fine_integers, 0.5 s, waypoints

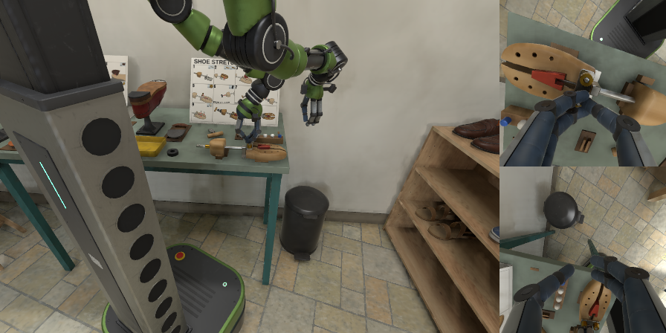R 546 -267 918, 0 -1 -100, -68 -73 1, 23, tips 0 -21 146, 12 19 146, -12 19 146. L 387 -100 858, 0 0 -100, -64 77 0, 0, tips 0 6 144, 12 0 145, -12 5 143. Base. Camera -292 -503 1265, 72 42 -56, 52 -86 2
54558,-26699,91766,29190,-11416,67,2264,0,-2070,14556,1151,1911,14620,-1151,1897,14633,38724,-10046,85777,10616,-29537,-9,0,0,646,14371,1152,28,14460,-1151,461,14287,0,0,0

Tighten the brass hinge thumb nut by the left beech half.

54611,-26730,91720,29190,-11304,113,2256,0,-2044,14549,1152,1892,14611,-1152,1886,14638,39039,-10191,85794,2947,-31286,47,0,0,32,14111,1152,241,14335,-1151,330,14370,3,-26,-3
